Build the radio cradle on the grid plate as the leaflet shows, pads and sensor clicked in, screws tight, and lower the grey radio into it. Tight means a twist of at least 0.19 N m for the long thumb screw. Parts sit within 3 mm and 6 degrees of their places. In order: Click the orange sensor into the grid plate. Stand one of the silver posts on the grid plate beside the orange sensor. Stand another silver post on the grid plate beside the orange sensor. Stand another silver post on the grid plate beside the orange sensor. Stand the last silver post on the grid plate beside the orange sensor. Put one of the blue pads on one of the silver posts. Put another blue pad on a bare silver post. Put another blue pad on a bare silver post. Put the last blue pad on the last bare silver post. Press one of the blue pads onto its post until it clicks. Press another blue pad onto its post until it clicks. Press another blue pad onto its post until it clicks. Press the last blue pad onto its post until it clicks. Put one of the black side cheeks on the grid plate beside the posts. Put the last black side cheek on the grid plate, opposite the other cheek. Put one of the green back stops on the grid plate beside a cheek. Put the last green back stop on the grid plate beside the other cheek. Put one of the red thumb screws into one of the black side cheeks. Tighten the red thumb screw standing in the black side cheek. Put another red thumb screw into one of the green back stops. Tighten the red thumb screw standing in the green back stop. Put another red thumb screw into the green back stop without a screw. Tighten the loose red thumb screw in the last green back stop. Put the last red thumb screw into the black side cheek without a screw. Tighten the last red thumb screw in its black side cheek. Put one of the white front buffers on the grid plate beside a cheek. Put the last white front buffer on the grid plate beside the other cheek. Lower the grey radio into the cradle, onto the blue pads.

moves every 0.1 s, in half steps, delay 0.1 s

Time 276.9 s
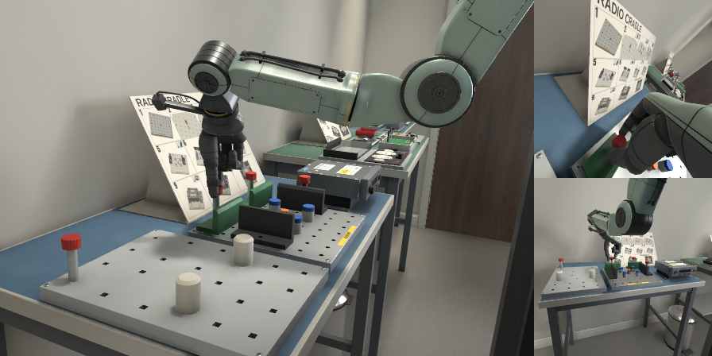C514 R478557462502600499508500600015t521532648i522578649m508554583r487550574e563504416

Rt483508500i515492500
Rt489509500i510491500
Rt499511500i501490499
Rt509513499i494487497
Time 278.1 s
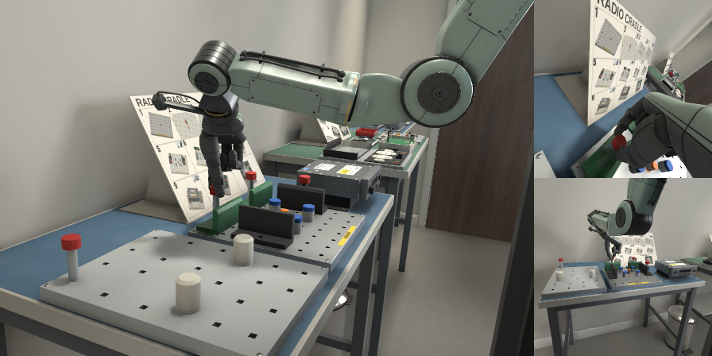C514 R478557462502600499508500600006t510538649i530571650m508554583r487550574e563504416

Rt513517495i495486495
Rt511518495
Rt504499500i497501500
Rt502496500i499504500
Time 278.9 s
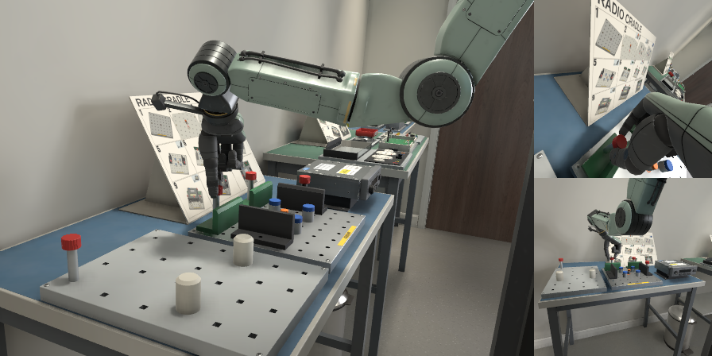C514 R477557462502600499508500600016t520531648i522578649m508554583r487550574e563504416

Rt486509500i513492500
Rt495510500i505491500
Rt505512499i496488498
Rt512514498i491485495
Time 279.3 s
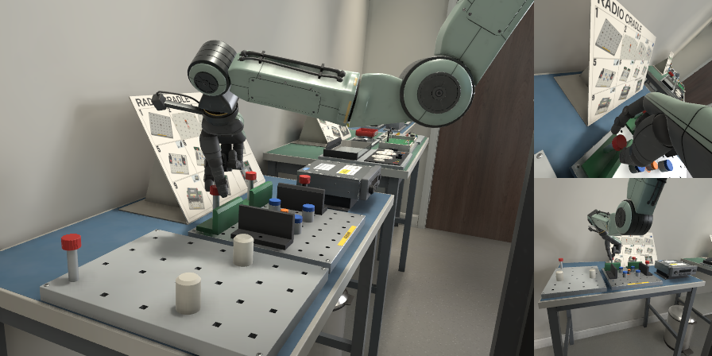C514 R478557462502600499508501600003t503540649i539570650m508554583r487550574e563504416

Rt515509499i493489496
hold
Ri494490496
Rt514511497i493489495
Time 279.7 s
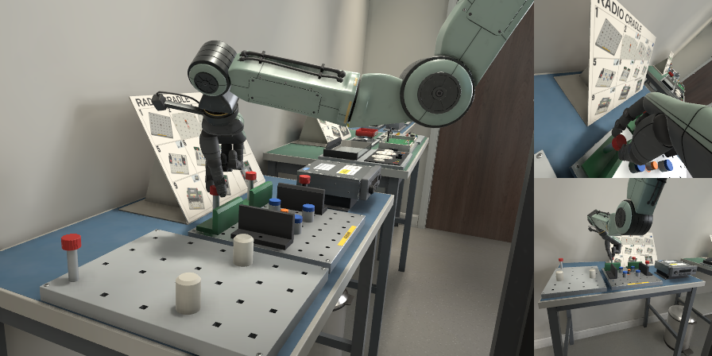C514 R478557462502600499508500600001t507541649i536567650m508554583r487550574e563504416

Rt514512496i492489494
Rt515513495i492488494
R500500500t515514495i493487494
Rt514516495i495486495
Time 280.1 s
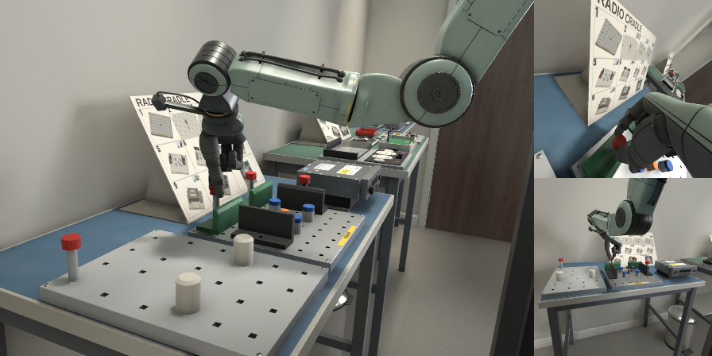C514 R478557462502600499508500600007t511537649i529572650m508554583r487550574e563504416

Rt511518495
Rt503500500i497501500
Rt502498500i499503500
Rt501496500i499505500
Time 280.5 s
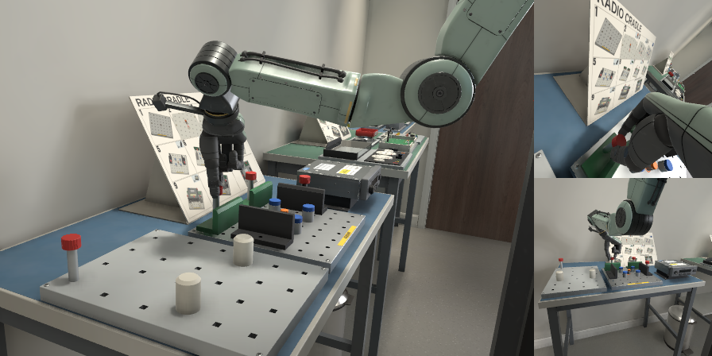C514 R478557462502600499508500600011t521535649i521574650m508554583r487550574e563504416

Rt498497499i502503499
Rt491500500i509501500
Rt485505500i515496500
Rt484509500i515492500
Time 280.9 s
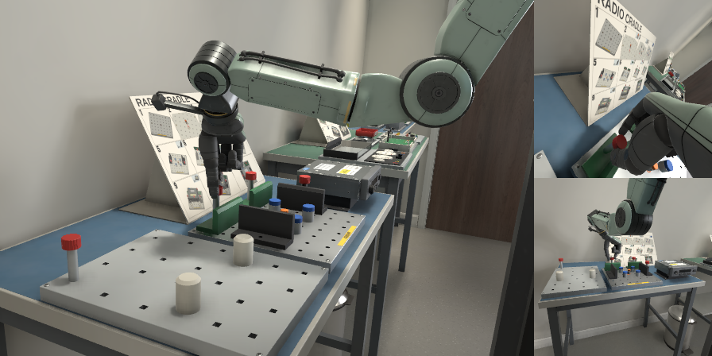C514 R478557462502600499508500600016t518531649i524578650m508554583r487550574e563504416

Rt490510499i508491499
Rt501511499i499489498
Rt510513499i493486497
Rt513514498i492486496
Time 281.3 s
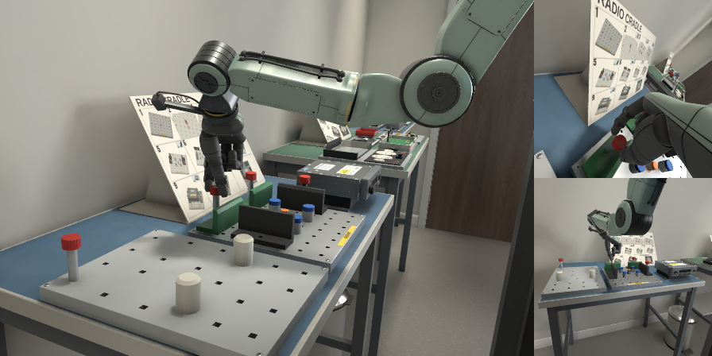C514 R478557462502600499508501600000t503542648i538568649m508554583r487550574e563504416

Rt514509499i494490496
Rt514509499i494490496
Rt515510498i494490495
Rt515511497i493489495
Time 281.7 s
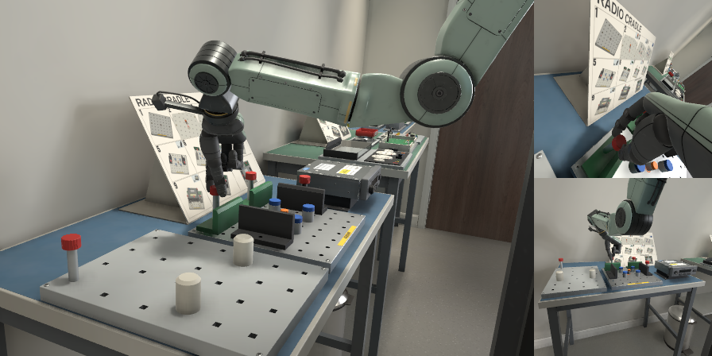C514 R478557462502600499508500600002t507541649i534568650m508554583r487550574e563504416

Rt515512496i492489494
Rt516514495i493488494
Ri494486494
Rt512517495i496485495
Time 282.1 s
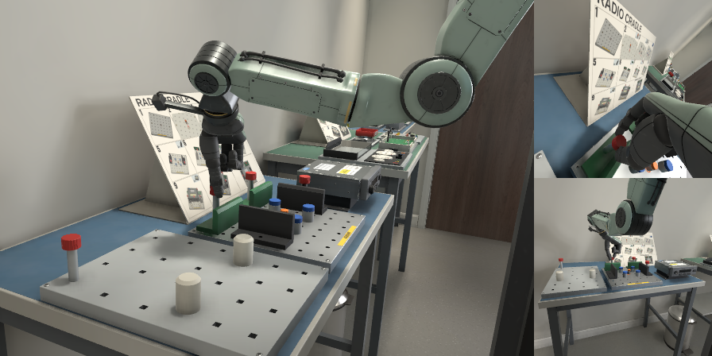C514 R478557462502600499508500600008t514536649i527573650m508554583r487550574e563504416

Rt510518495
Rt503499499i498502500
Rt501496499i499505500
Rt500496500i501505500
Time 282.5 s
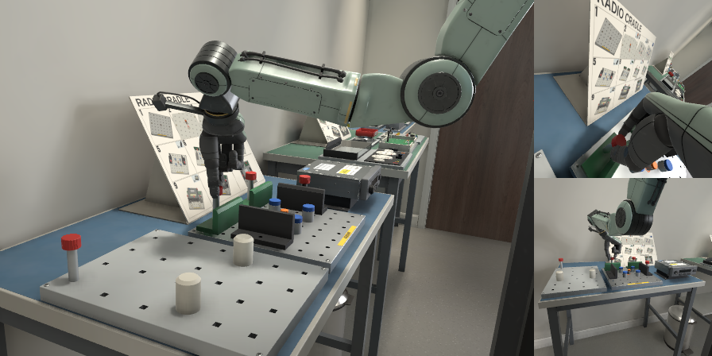C514 R478557462502600499508500600011t521535649i521575650m508554583r487550574e563504416

Rt493498500i506502500
Rt486503500i513497500
Rt483508500i515493500
Rt488510500i512491500
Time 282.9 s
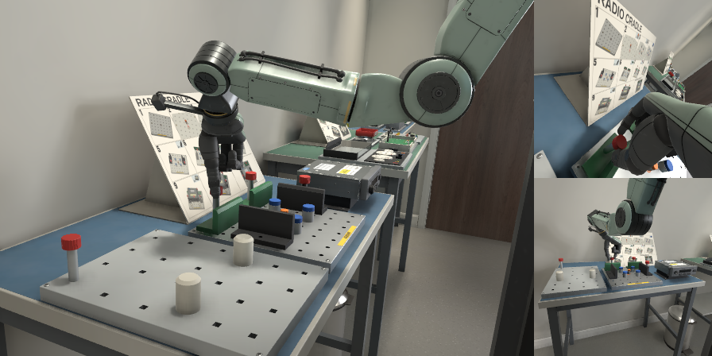C514 R478557462502600499508500600015t514532649i528578650m508554583r487550574e563504416

Rt497510500i503491499
Rt507513499i495487497
Rt512514498i491485495
R500500500t514509499i493489496
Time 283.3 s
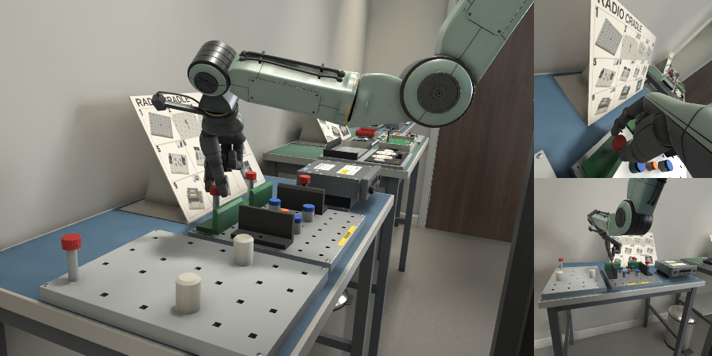C514 R478557462502600499508501600000t504542649i537567649m508554583r487550574e563504416

Rt514509499i494490496
Rt515509498i494490495
Rt515511497i494489495
Rt515512496i493489494
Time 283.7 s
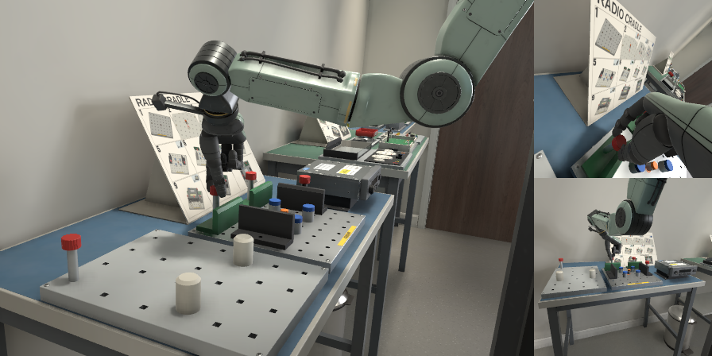C514 R478557462502600499508500600002t507540649i534568650m508554583r487550574e563504416

Rt514513495i493488494
Ri493487494
Rt512516495i495486495
Rt510517495
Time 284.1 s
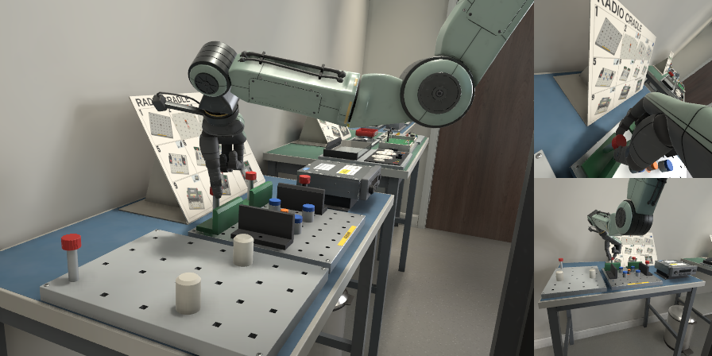C514 R478557462502600499508500600009t517536649i525573650m508554583r487550574e563504416

Rt504500499i498501500
Rt502497499i498504500
Rt501496500i499505500
Rt496497500i503503500
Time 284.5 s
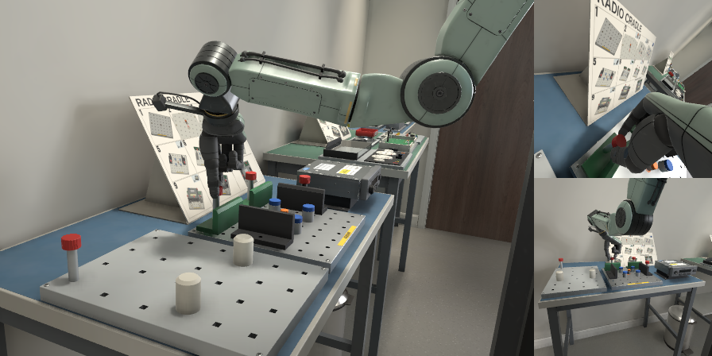C514 R478557462502600499508500600013t521533649i521576650m508554583r487550574e563504416

Rt489501500i510500500
Rt484506500i515494500
Rt485509500i514491500
Rt493510500i507491499
